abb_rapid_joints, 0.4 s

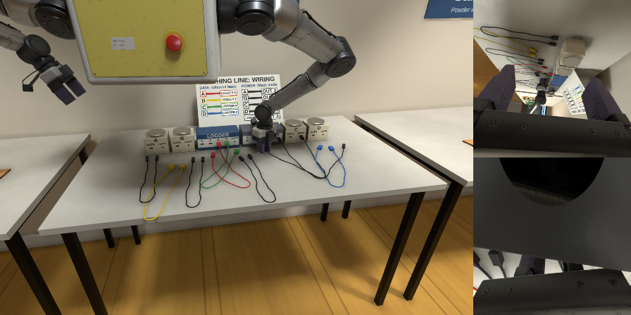R joints 57 53 -112 104 51 -52 33, 351 -299 753, 0 0 -100, 58 -81 0, 24. L joints 39 111 -76 140 105 -39 -66, 223 384 1029, 8 -46 -88, 99 17 0, 94. Torso joints 429. Base. Camera -706 -210 1270, 88 3 -47, 2 -100 -2
T_ROB_R: MoveAbsJ [56.8,53.4,-111.9,104.3,51.0,-52.1,33.2], vmax, fine, tool0;
T_ROB_R: g_MoveTo 23.8;
T_ROB_L: MoveAbsJ [38.9,111.2,-75.8,139.6,104.8,-38.6,-66.2], vmax, fine, tool0;
T_ROB_L: g_MoveTo 94.0;
Set_torso [428.9];
Set_base [0.0,0.0,0.0];

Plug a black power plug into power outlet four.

T_ROB_R: g_MoveTo 0.0;
